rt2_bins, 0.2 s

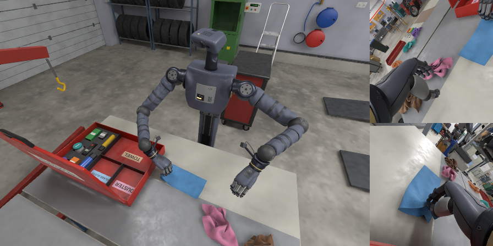R 503 -92 49, 4 14 -99, 8 99 14, 0, tips 16 43 122, 22 56 125, 4 55 124, -13 51 122, -28 53 110. L 519 316 183, 1 0 -100, -87 50 -1, 50, tips 15 -15 125, 21 -79 126, 4 -79 126, -13 -80 122, -28 -82 110. Base. Camera 1011 228 982, -69 -28 -67, -38 92 1

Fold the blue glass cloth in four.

0 128 127 125 128 128 128 255 128 128 128 128 128 128 128 128 128 128 128 128 128 128 128 128 128 128 128 128 128 122 128 128 128 128 128 128 128 128 128 128 128 128 128 128 128 128 128 128
